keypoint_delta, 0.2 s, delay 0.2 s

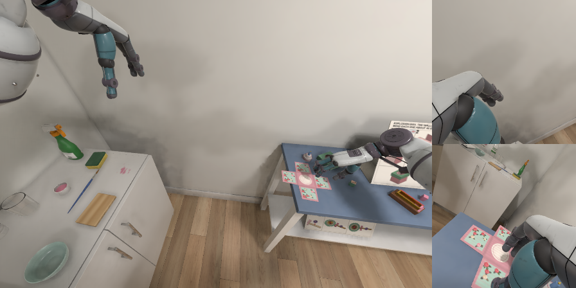R 523 602 427, -8 100 2, -98 -9 20, 57, tips 25 33 154, 30 111 155, 6 110 154. L -246 171 435, 0 100 0, -9 0 -100, 119, tips 21 14 152, 30 -130 154, 6 -130 154. Base. Camera 665, 0 69 73, 100 0 0

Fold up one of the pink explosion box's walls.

R506541500501499500501500500t500500500i500500500m500500500 L501500500 B500500500
